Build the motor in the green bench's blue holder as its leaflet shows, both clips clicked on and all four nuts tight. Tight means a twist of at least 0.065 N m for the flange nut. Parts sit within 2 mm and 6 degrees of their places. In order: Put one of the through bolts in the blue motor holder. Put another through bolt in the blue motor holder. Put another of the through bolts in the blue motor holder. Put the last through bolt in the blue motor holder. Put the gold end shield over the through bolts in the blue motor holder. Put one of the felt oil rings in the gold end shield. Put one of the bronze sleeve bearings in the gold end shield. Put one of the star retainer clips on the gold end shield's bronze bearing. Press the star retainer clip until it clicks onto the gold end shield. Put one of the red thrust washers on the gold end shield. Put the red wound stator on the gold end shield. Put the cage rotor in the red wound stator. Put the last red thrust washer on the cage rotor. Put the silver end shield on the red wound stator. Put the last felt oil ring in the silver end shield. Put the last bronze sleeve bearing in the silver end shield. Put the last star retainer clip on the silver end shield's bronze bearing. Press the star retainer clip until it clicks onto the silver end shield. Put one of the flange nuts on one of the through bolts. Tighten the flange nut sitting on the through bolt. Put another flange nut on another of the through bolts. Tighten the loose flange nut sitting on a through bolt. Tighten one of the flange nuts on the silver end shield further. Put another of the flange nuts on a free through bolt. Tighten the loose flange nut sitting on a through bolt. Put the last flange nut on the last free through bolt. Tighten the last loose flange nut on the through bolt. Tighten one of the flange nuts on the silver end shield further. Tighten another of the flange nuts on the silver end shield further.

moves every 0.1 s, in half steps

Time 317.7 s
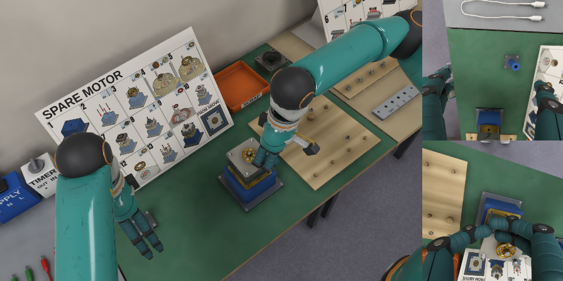C556 R522662344490599502431494428000t500491629i512504628m488510632e589616383 L450650308500600500444500583126t500576646i512426647m488426647e469609237

R500500500497522500500t500501500m500498499
R503500503506434500500t500499500i500501500m500501500
R504500504510394498500t500497500i500503500m500502500e503506503
R503500505513386498500t500496500i500504500m500504500
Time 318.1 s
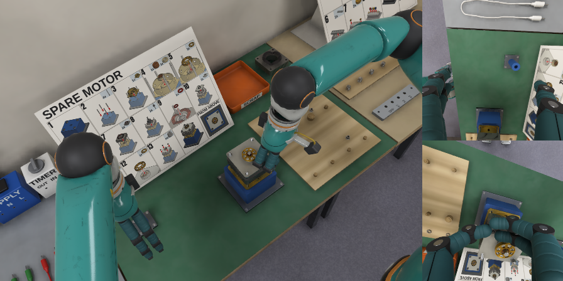C556 R522662344490599501451496413001t500490629i512504628m488510632e589617384 L450651308500600500444500583126t500576646i512426647m488426647e469609237

R502500507513386498500
R500500506513384498500i500505501m500502499
R499500507513384498500i500505502m500500499e499508501
R497500506513386498500
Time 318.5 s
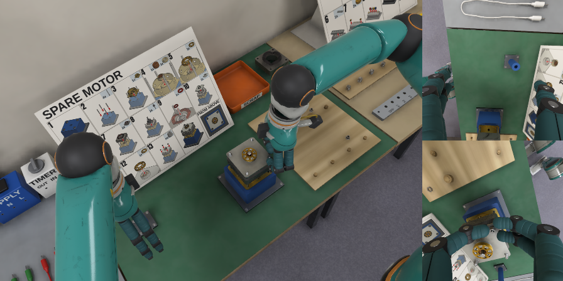C556 R522662346490599502534505406007t500487629i512510629m488513631e589619384 L450650308500600500444500583126t500576646i512426647m488426647e469609237

R496500504511386499500
R497502503510392498500t500505500i500497501m500495500
R497500503507432498500i500496500
Rt500505500i500495500m500495500
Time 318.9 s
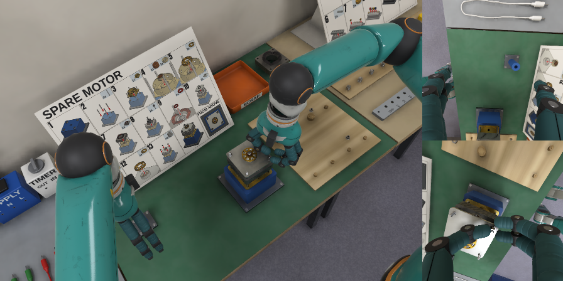C556 R521662347490599502587510452002t500490629i512509631m488510631e588622385 L450651308500600500444500583126t500576646i512426647m488426647e469609237

Rt500501500i500495500
R500500500500500500500t500501499i500500499m500498499
Rt500503497i500500499m500496497
Rt500505496i500499498m500495496
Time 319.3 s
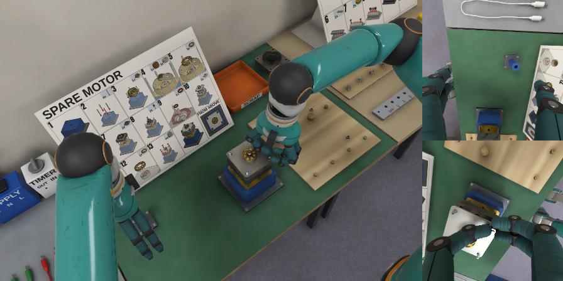C556 R521662347490599502588510453001t500490630i512507630m488510631e588622384 L450650308500600500444500583126t500576646i512426647m488426647e469609237

Rm500495497
R501500499500508500500i500498499m500494497e503494500
R503500497496548502500t500505497e506488500
R504500496490590502500
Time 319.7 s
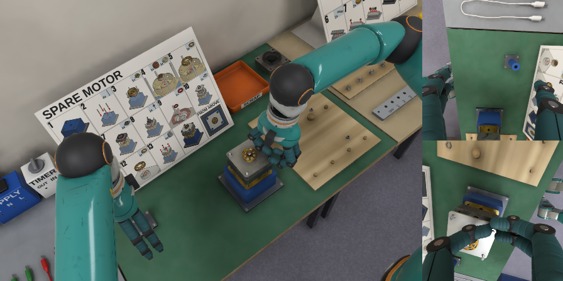C556 R522662346490599502574509433000t500491629i512505628m488510631e589621384 L450651307500600500444500583126t500576646i512426647m488426647e469609237

R504500496487610502500i500499500
R503500494489614501500e504484498
R501500493489614501500
R500500494487616502500
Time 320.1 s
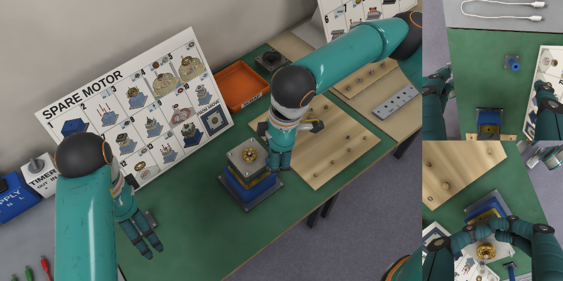C556 R522662345490599502498502400000t500491629i512504628m488510632e589618384 L450650307500600500444500583126t500576646i512426647m488426647e469609237

R500500494487616502500
R497500495489614501500e497486495
R494500495489614501500
R496500496490600502500t500503498m500494497
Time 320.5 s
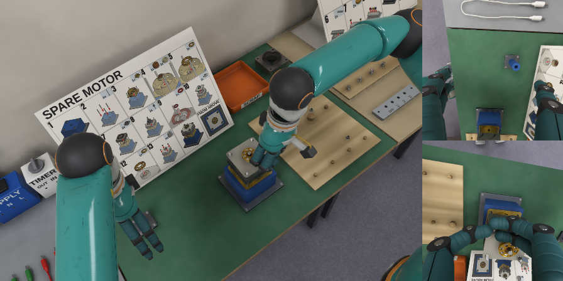C556 R521662344490600502424494435000t500491629i512504628m488510632e589616383 L450650307500600500444500583126t500576646i512426647m488426647e469609237

R500500500499520501500t500501500m500498499
R503502503506434500500t500499500i500501500m500501500e504506504
R504502504510394498500t500498500i500502500m500503500
R503500505513386498500t500496500i500504500m500504500
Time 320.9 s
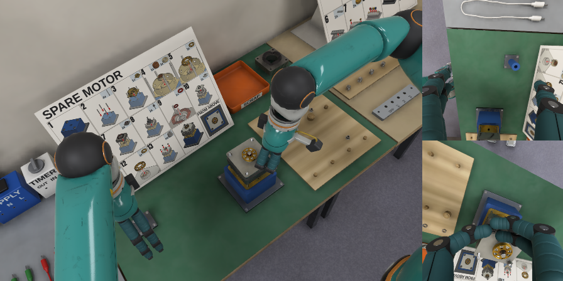C556 R522662345490599502460498408001t500490629i512505628m488512632e589617384 L450650307500600500444500583126t500576646i512426647m488426647e469609237

R502502507513384498500m500503500e499510501
R500500506513384498500i500505501m500501500
R500498506513386498500i500504501m500499499
R497498506510386498500i500504501
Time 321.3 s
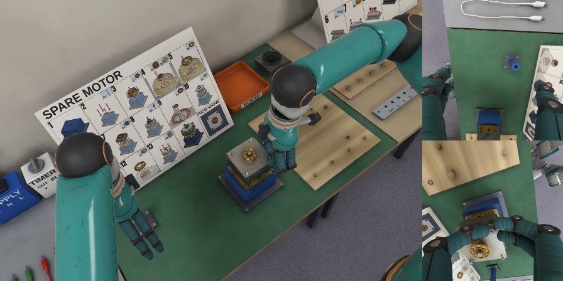C556 R522662346490599502543506410007t500487629i512510629m488513631e589619384 L450650307500600500444500583126t500576646i512426647m488426647e469609237

R496500504510386498500i500502501e497508500
R496500504511392499500i500502501
R497500503508432500500i500501501
R499500501503476500500
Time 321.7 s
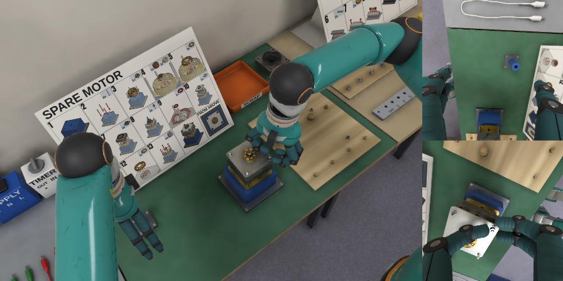C556 R521662347490599502588510453008t500487629i512512630m488513631e589621385 L450650307500600500444500583126t500576646i512426647m488426647e469609237

hold
R500500500
R500500500500500500500
R500500500501496499500
R500500500503492500500t500504500i500496500m500495499
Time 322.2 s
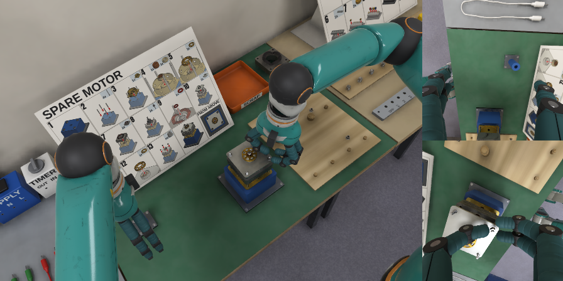C556 R521662347490599502588510454008t500487629i512512630m488513631e588621384 L450650307500600500444500583126t500576646i512426647m488426647e469609237

Rt500505500i500495500
Ri500495500m500495500
Rt500501500i500495500m500498500
R500500500t500500499i500500499m500499499
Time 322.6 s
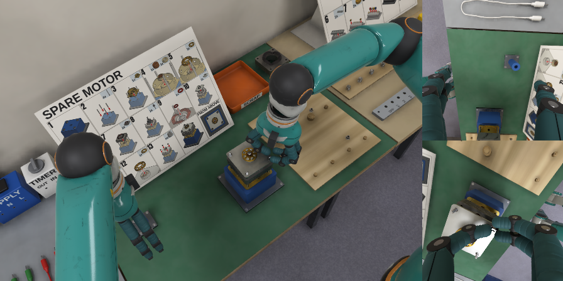C556 R521662347490599502589510456001t500490630i512506631m488509631e588621384 L450650307500600500444500583126t500576646i512426647m488426647e469609237

Rt500502498i500500499m500497498
Rt500504497i500499498m500496497
hold
R500500500497508500500t500505497i500497499m500495498
R501500499494548500500
